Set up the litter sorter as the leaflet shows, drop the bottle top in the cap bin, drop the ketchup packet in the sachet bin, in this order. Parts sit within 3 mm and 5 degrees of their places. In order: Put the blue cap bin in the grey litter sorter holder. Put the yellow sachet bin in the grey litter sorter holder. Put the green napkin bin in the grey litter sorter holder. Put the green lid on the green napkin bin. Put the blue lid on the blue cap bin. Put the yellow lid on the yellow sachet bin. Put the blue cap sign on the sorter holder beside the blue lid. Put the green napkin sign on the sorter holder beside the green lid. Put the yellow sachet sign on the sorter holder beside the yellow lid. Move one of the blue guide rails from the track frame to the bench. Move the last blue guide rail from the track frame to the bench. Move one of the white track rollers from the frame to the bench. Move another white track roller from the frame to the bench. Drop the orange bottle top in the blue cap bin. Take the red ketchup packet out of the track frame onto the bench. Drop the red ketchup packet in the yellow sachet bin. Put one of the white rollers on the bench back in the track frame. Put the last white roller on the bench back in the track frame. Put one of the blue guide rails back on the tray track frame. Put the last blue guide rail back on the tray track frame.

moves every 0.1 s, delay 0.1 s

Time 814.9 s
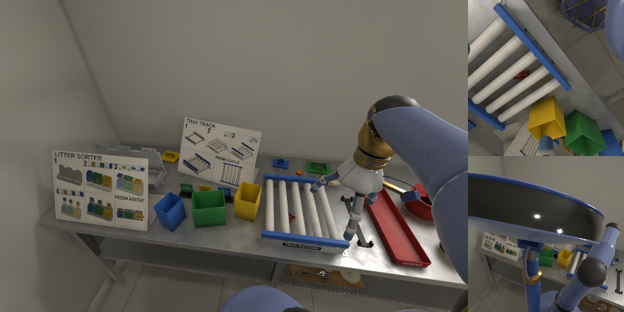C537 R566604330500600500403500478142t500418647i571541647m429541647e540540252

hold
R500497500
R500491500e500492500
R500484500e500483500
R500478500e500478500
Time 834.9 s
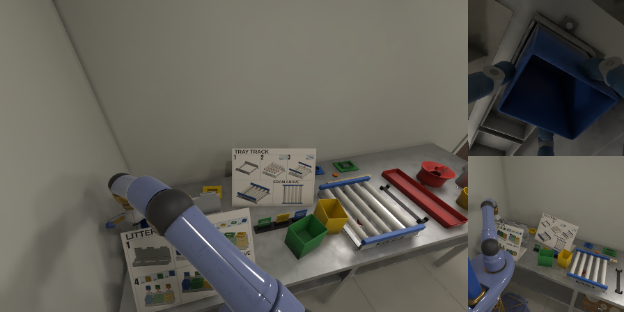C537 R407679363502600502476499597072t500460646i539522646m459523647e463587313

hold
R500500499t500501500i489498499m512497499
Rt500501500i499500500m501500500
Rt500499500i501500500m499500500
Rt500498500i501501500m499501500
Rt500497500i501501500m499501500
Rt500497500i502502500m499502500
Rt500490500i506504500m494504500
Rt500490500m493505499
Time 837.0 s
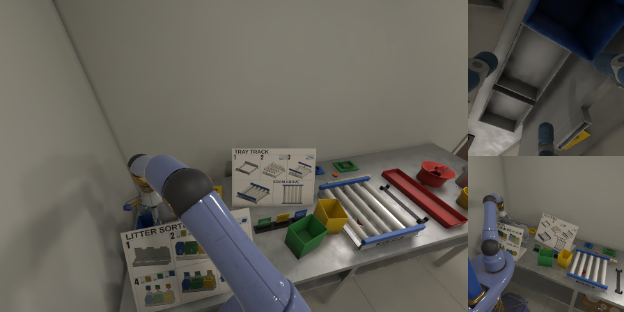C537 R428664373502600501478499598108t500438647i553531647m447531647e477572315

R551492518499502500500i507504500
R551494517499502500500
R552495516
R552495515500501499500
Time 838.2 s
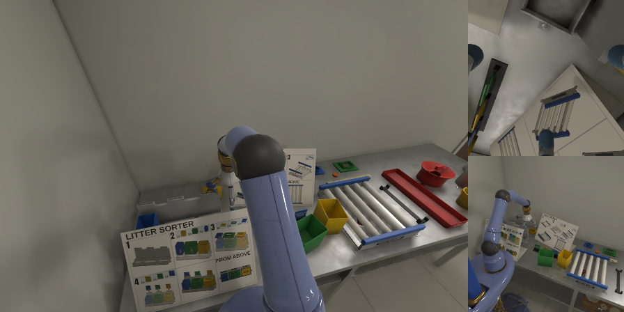C537 R498661390501600501486499599123t500430647i560535647m440535647e509558320

R554500506500502499500
R554501505
R554502504499502500500
R554503503
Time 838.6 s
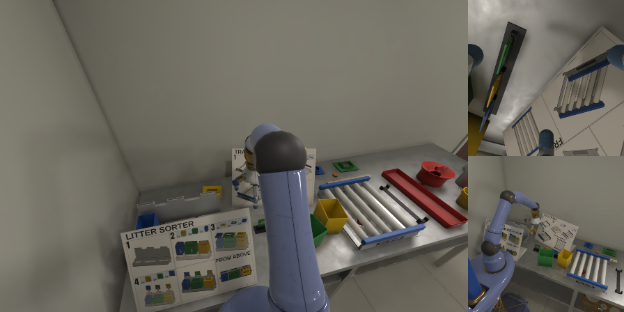C537 R525661393501600500488500599123t500430647i560535647m440535647e519558322

R554503501500502500500
R554503500
R554502499500501500500
R555502498500502500500
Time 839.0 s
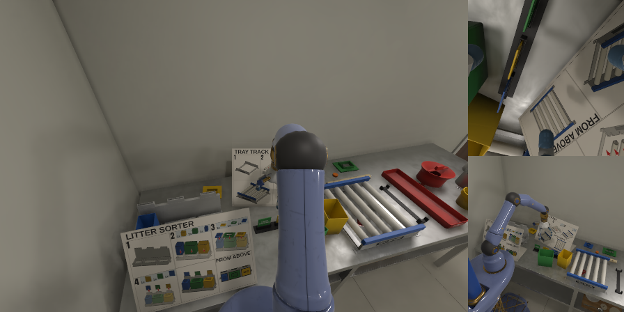C537 R545662392500600500490500600123t500430647i560535647m440535647e529559324

R555502497
R555503497500502499500
R555504496
R554503493500502500500
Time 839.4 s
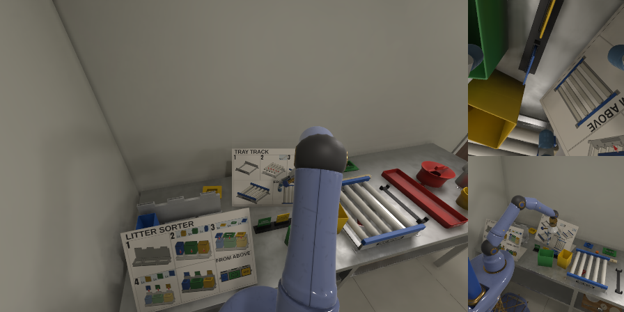C537 R570664391501600499493501600123t500430647i560535647m440535647e540562326

R553504491
R552505491500501500500
R550506491500502500500
R545507491
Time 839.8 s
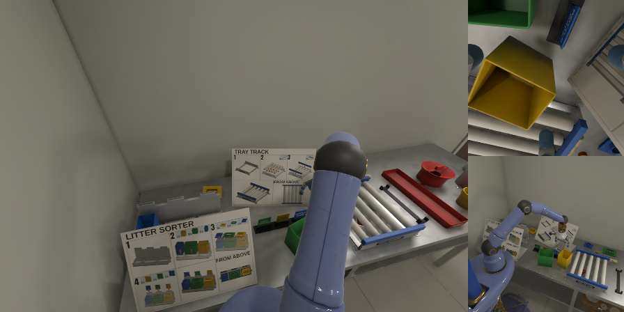C537 R592666387500600499495501600123t500430647i560535647m440535647e552568327

R536507493501501499500
R525509495
R515509496
R507505498
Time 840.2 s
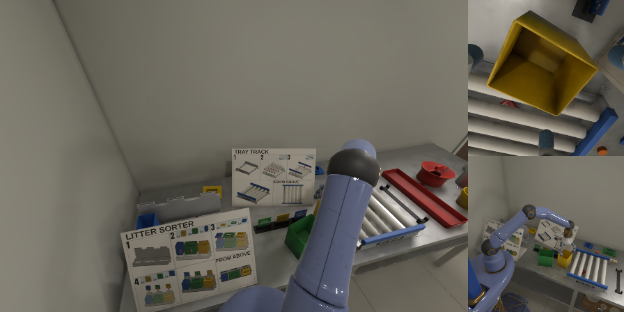C537 R604670384500600500496500600123t500430647i560535647m440535647e559572327

R503502499
hold
hold
hold
R499507498500501500500
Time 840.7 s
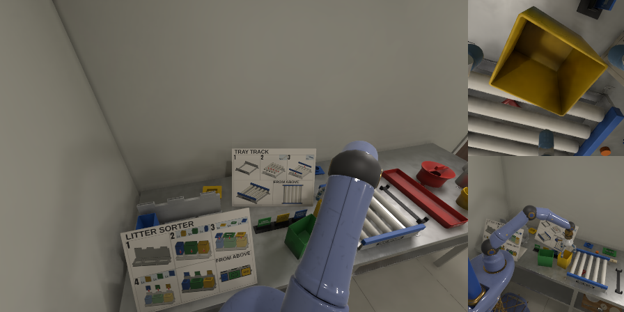C537 R605670384500600500496500600123t500430647i560535647m440535647e559572327

R498514497
R499516498
R500514499
R500512499
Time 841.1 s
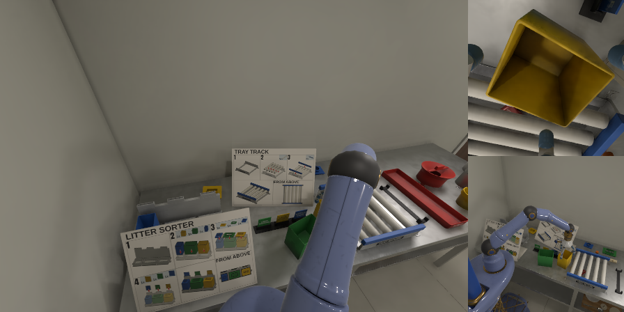C537 R605677383500600500497500600123t500430647i560535647m440535647e560574328

R499510500t500504500i498499500m502499500
R499506500t500506500i496498500m504497500
R500503500
Ri496498500m504497500
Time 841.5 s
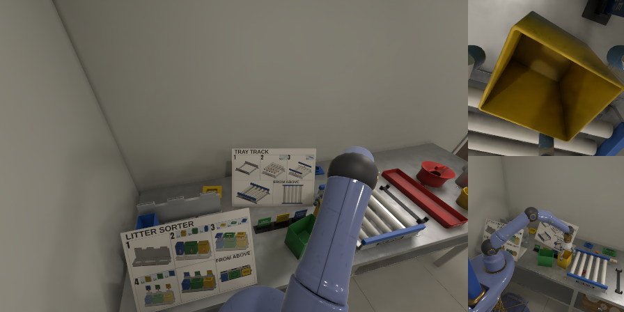C537 R604680383500600500497500600117t500434647i558534647m442534647e560576329

R500501500i497498500m503498500
Rt500504500i495497500m505497500
Rt500509500i491495500m508495500
Rt500510500i490494500m510494500
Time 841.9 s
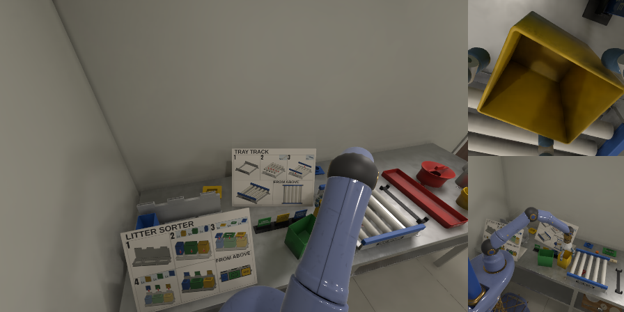C537 R604680383500600500497500600108t500437647i553531647m446531647e560576329

Rt500508500i496497500m499501500
Rt500497500m503499500
Rt500502500i489494500m512494500
Rt500508500i482490499m521488499
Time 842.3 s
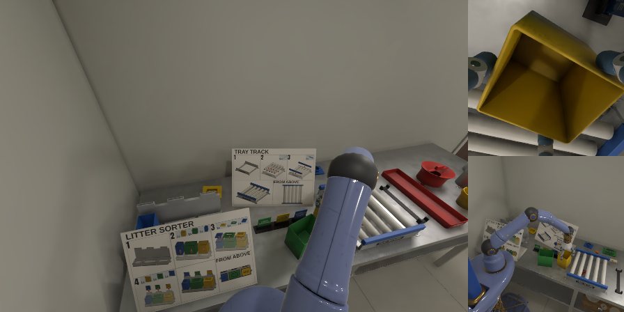C537 R604680383500600500497500600102t500442647i551529647m448530647e560576329

Rt500512499i479489498m522488498
Rt500512500m521490499
Ri479491498
R500499500
R500497500
R500494500m521491498
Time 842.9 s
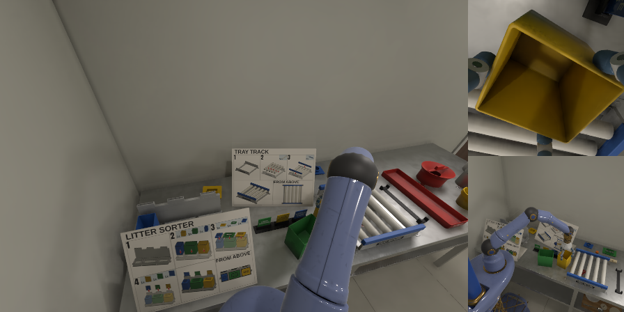C537 R604680383500600500497500600098t500443647i550526647m449527647e560576329

R500490499
R500488500
R500487500
R500488500
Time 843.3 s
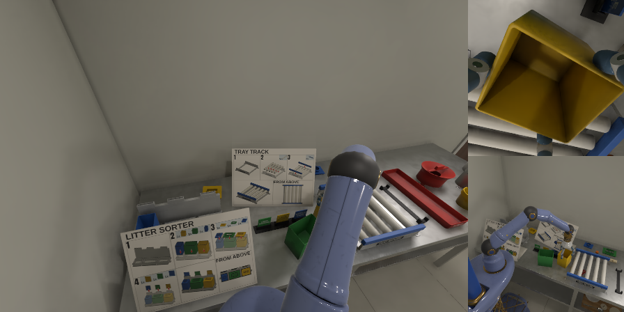C537 R604675383500600500497500600098t500443647i550526647m450527647e560573328

R500492500
hold
hold
hold
R500488500
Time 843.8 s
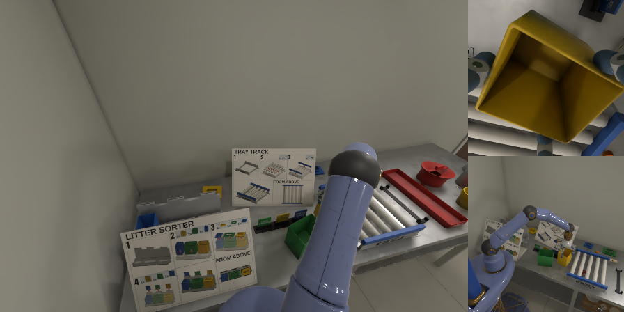C537 R604673383500600500497500600098t500443647i550526647m450527647e559573327

R500475500i479492498
R500462500
R498454501500501500500
R491452504500503501500
